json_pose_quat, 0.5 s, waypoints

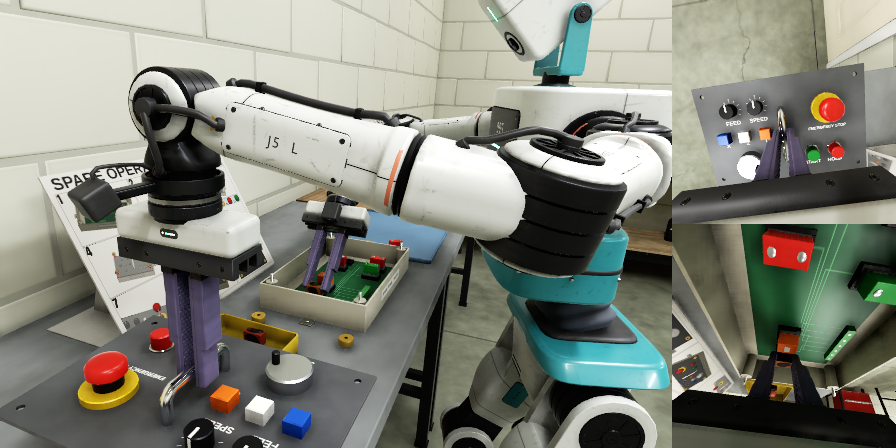R 462 44 38, 17 62 -77, -97 26 0, 27. L 516 459 128, 0 0 -100, 97 -26 0, 12. Base. Camera 336 829 407, 11 -95 -30, -99 -13 3
{"right": {"position": [0.462, 0.044, 0.038], "rotation": [0.272, -0.572, 0.745, 0.209], "gripper": 0.027}, "left": {"position": [0.516, 0.459, 0.128], "rotation": [0.000, -0.794, -0.608, 0.002], "gripper": 0.012}, "base": [0.000, 0.000, 0.000]}

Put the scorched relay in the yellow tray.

{"right": {"position": [0.461, 0.045, 0.057], "rotation": [0.273, -0.571, 0.745, 0.209], "gripper": 0.000}, "left": {"position": [0.515, 0.459, 0.131], "gripper": 0.000}}
